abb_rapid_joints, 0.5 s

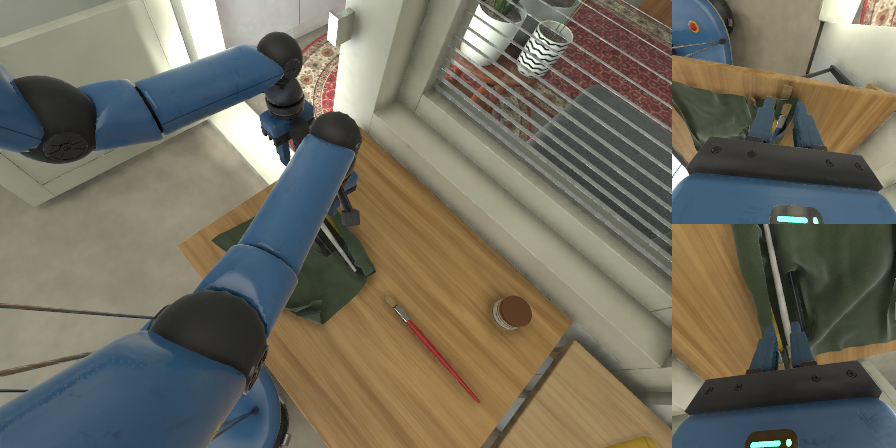R joints -28 27 58 0 -85 -55, 528 23 72, 0 0 -100, -99 11 0, 21. L joints -2 21 67 8 -88 -88, 559 169 75, -1 -14 -99, 100 0 -1, 30. Torso joints 785. Base. Camera 293 -200 679, 35 27 -90, 76 -65 9
T_ROB_R: MoveAbsJ [-28.0,26.5,58.2,0.1,-84.7,-55.4], vmax, fine, tool0;
T_ROB_R: g_MoveTo 21.1;
T_ROB_L: MoveAbsJ [-2.0,21.1,66.9,7.8,-88.1,-88.2], vmax, fine, tool0;
T_ROB_L: g_MoveTo 29.5;
Set_torso [785.1];
Set_base [0.0,0.0,0.0];

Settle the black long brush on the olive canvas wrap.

T_ROB_R: MoveAbsJ [-29.7,29.8,50.3,0.2,-80.0,-53.1], vmax, fine, tool0;
